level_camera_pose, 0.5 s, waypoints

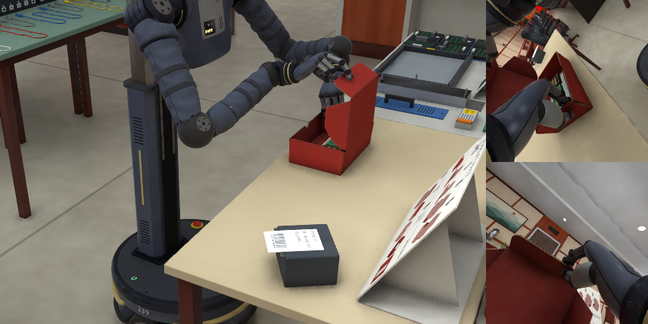R 284 582 1613, 81 37 -45, 32 -93 -18, 0, tips 16 44 121, 24 56 125, 9 56 126, -10 43 56, -22 42 51. L 281 767 1776, 19 96 -19, 49 7 87, 3, tips 14 -36 124, 23 -53 126, 6 -54 125, -10 -43 56, -22 -42 51. Base. Camera 1624, 1 46 89, 100 -1 0
R571646653581537455532407482000t500500500i500500500m500500500r500500500l500500500 L570692694519596481549507587003t500500500i500500500m500500500r500500500l500500500 B500500500

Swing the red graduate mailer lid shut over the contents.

R571646653581537455533407482000t500504498i499498499m499497499 L570693694519596481548507587000t501494499i500503499m500503499
